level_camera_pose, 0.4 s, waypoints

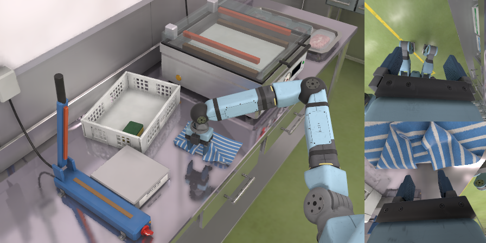R 73 1164 1163, -1 100 -1, 89 1 -45, 54. L -30 1041 435, 0 100 0, -15 0 99, 94. Camera 2071, 1 66 75, 100 -1 0
R518791541499600499589501455054 L493760359500600500485500599094

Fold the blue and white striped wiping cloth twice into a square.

R518792540500600500585500447058
